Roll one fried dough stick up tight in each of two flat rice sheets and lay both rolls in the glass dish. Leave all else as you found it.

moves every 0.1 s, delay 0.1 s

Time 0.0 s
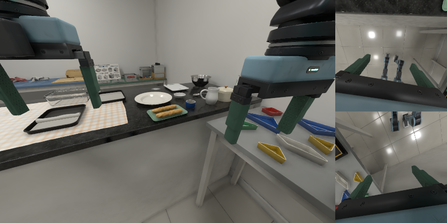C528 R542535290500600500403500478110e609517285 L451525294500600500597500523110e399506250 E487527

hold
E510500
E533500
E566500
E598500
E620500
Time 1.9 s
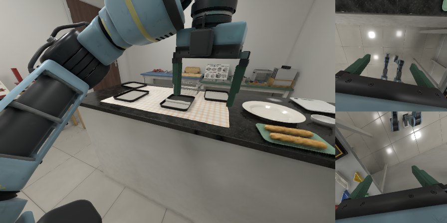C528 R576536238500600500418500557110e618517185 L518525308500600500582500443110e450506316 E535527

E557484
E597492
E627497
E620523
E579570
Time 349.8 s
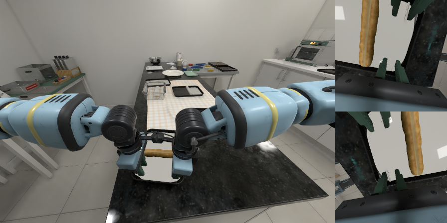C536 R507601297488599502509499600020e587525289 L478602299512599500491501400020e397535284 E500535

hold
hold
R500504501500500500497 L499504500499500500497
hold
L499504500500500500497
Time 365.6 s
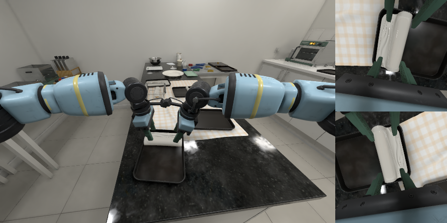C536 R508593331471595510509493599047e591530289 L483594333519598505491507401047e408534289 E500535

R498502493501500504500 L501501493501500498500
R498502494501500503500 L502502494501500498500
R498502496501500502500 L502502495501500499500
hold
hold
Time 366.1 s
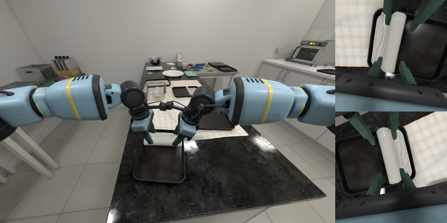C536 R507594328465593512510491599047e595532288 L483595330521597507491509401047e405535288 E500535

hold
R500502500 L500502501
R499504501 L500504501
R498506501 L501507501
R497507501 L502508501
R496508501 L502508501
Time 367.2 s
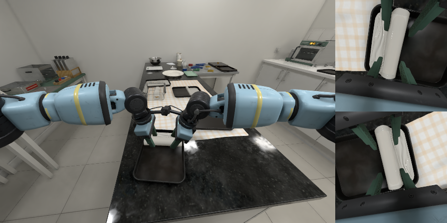C536 R505599329465593511509491599047e592534289 L485600331521597507491509401047e407537289 E500535

L501502501
hold
hold
L500500500
R499500500500500500497 L500500500500500500497
hold
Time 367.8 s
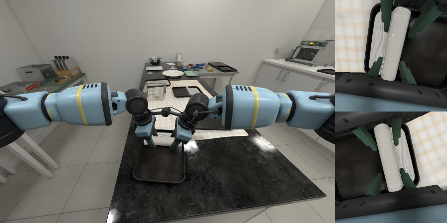C536 R505601329465593512509491599047e592535290 L485602331521597507491509401047e407537289 E500535

R500500500 L500500500500500500497
R500500500500500500497
L500500499500500500497
R500500500500500500497
L500500500500500500497
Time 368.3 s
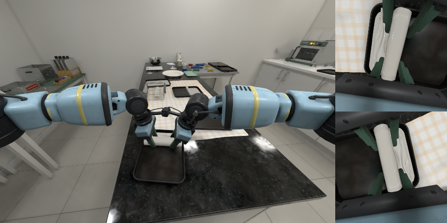C536 R505601329465593512509491599041e592535290 L485602331521597507491509401040e407537289 E500535

R500500500500500500497
hold
hold
R500500499
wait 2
R500497499 L500497500
R500494499 L500494500
R500491498 L499492499
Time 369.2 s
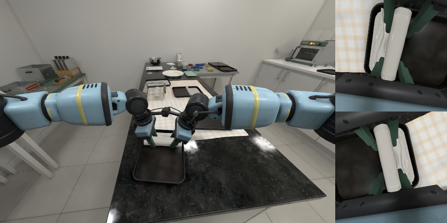C536 R505601329465593512509491599038e592535290 L485601331521597507491509401039e407537289 E500535

R500491496 L499491498
R500491496 L499491497
R500491497 L499491497
R500491496 L499490497
R500491495 L499490496
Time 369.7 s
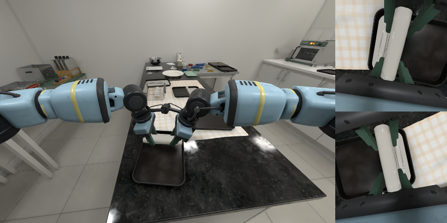C536 R505596328465593512509491599038e592532289 L485597330521597507491509401039e406535289 E500535

R500491495 L499490494
R499490494 L498490493
R499490492 L498490492
R500490491 L498490491
R501491490 L499491491
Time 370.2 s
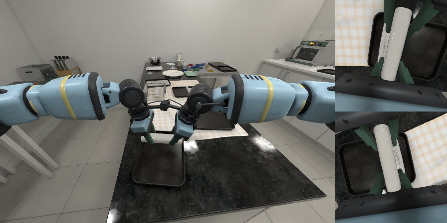C536 R504591325465593512509491599038e593530288 L484592327521597507491509401039e404532287 E500535

R501492490 L499492491
R500494491 L498493491
R500495491 L498494492
R500495491 L498495492
R501495491 L498496492
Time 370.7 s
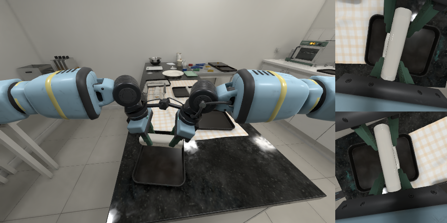C536 R504587320465593512509491599038e595527287 L484587322522597507491509401039e402530286 E500535

R500496491 L498496493
R500498491e500493497 L498497493
R500498492 L498497493e496494496
R500498492 L498497493
L498496496
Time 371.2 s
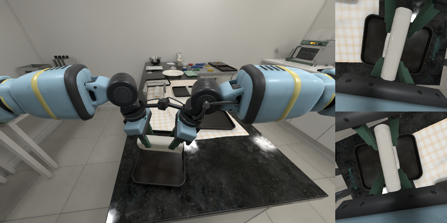C536 R503584315465593512509491599038e595523285 L483585317522597507491509401039e400528284 E500535

R500500498
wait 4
R501501500500500500508
hold
hold
hold
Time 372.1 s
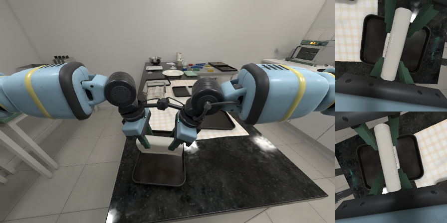C536 R503583313464593512509491599038e596523285 L483584316522597507491509401039e400527283 E500535

hold
hold
R500500500500500500508
R501498500
R501495499
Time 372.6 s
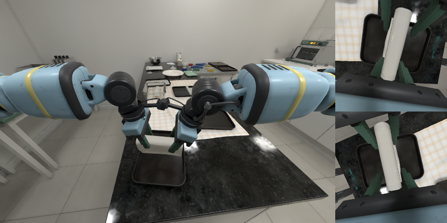C536 R503583313465593512509491599054e596523285 L483584316521597507491509401039e400527283 E500535

R502493499
R503491499499500500500
R504490500494500500500
R504491502490500500500
R503494503489500500500
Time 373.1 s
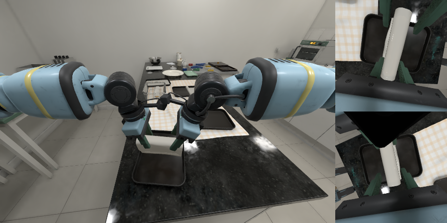C536 R505579313465593509509494599054e597522284 L483584316521597507491509401039e400527283 E500535

R502496502489500501500
R501498501493500501500
R500500500
hold
hold
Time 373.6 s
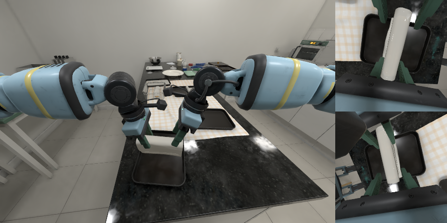C536 R506577314464593495509509599054e596525285 L483584316521597507491509401039e400527283 E500535

hold
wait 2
R498499498494500501504
R497499497489500501500
R496500497489500501500
R496501497491500501500 L500500500
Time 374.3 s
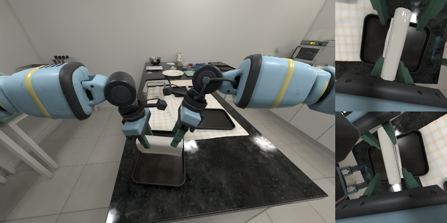C536 R505577313463592487509517598058e594526286 L483584316521597507491509401039e400527283 E500535

R497503497493500501500
R498505498495500501500
R499505499497500500500
R499505499497500500500
R499505498
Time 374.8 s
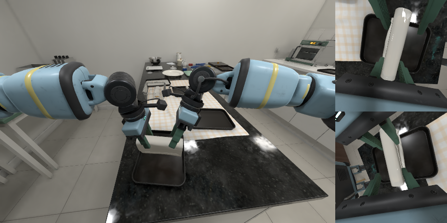C536 R504579312462589477509529595058e592530288 L483584316521597507491509401039e400527283 E500535

R499505498
R500505498
R500506498
R500507498
R499506498
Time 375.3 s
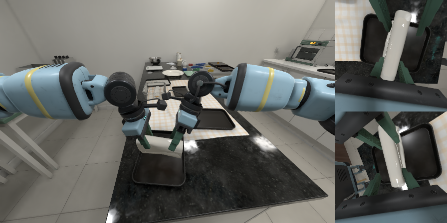C536 R503581311462589475509530595058e592531289 L483584316521598507491509401039e400527283 E500535

R499506499
R500506499
R500506499
R500505500
R500504500e499498500
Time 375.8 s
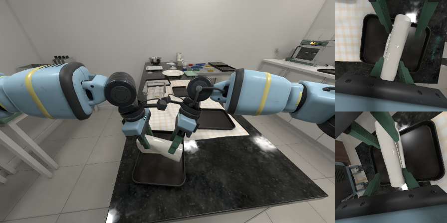C536 R503585311462589475509530595058e592533289 L483584316521598506490509401039e400527283 E500535

hold
hold
hold
hold
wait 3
R500500501
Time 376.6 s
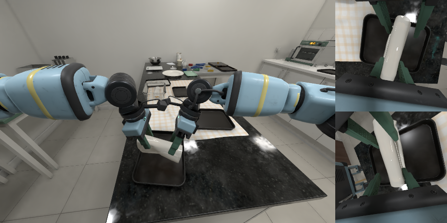C536 R503586311462589475509530595058e592533289 L483585316521598506490509401039e400527284 E500535

R501500503
R502497504
R503494505
R503492505501500500500
R503492505502500500500
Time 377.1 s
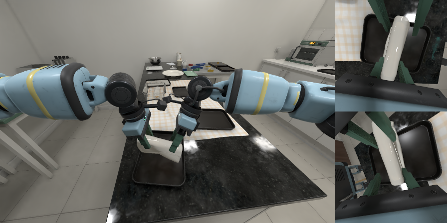C536 R504585313462589475509530595058e592533289 L483584316521597507491509401039e400527284 E500535

R503492504502500500500 L501500499500500498500
R503492503502500500500 L501500499500500497500
R502493502503500500500 L500500499499500496500
R502494501503500500503 L501499500499500494500
R501495501504500499500 L501499499497500492500
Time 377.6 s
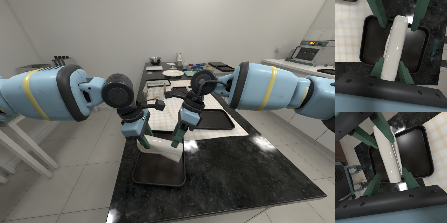C536 R506581315462590479509526596058e593530288 L483584316526596506492509401039e398528283 E500535

R501495501507500499497 L500499499495500492500
R500495500509500499500 L500499499494500491500
R501494498511500499500 L501499498493500491500
R500495496512500499500 L501499498492499493500
R500495496512500499500 L501499498491499494500
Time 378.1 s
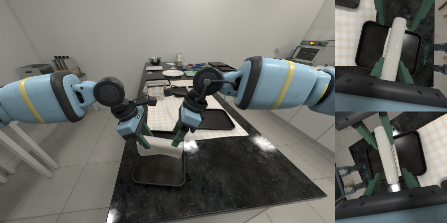C536 R506578314463593494509510599058e596526286 L484584315541591496493499400039e393534281 E500535

R500497496512500499500 L501498498489499496500
R500498496512500499497 L500498498487500498500
R500499496512500499500e503486493 L500498497486500499500
R500499496513500499500 L500497497485500500500
R499499495513500499500 L500497497484500501500
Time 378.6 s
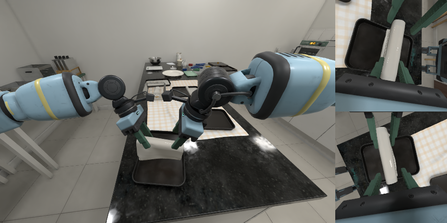C536 R506577312465592516509487599055e598520282 L484583314545586477494477403039e394539283 E500535

R499499495513500499500 L500498496483500502500
R499499496513500499500 L500498497483500502500e515503508
R499500496513500498503 L500498498484500501500
R499500496514500498500 L499498497484500501500
R500500496514500499497 L499499497484500501500
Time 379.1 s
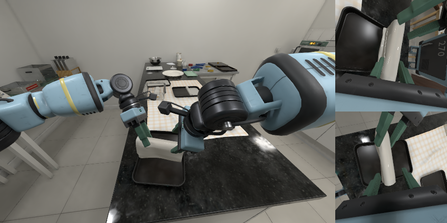C536 R505577310467586538508462592058e598514280 L484582312543576451494448415039e402541288 E500535

R500500496513500499500e495492497 L500498498486500501500
R500500496513501498497 L500498498487501502500
R499500496514501498500 L500498498489501501500e511503504
R499500496514500499500 L500498498491500501500
R500502497514500499500 L500499498492500501500
